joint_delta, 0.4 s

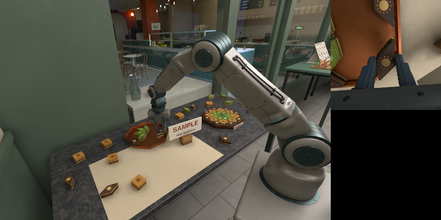R joints -13 43 -21 90 18 51 49, 626 -14 932, 0 0 -100, -89 -45 0, 30. Torso joints 544. Base. Camera 134 538 1415, 57 -70 -44, -79 -61 -6

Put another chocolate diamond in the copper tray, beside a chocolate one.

R503504503506501490492496
